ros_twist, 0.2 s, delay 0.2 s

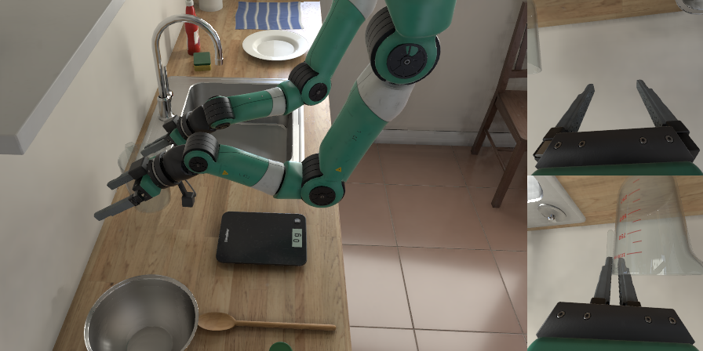R 522 -59 1071, 80 -13 -59, 21 98 7, 10. L 535 200 1147, 84 0 -54, 0 100 0, 80. Camera 177 913 1857, 4 -75 -66, -100 -5 0

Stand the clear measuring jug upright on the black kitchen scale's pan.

right_twist: {linear: {x: -0.184, y: 0.089, z: 0.006}, angular: {x: 0.04, y: -0.01, z: 0.65}}
right_gripper: {position: 0.001}
left_twist: {linear: {x: 0.000, y: 0.000, z: 0.000}, angular: {x: 0.00, y: 0.00, z: 0.00}}
left_gripper: {position: 0.080}
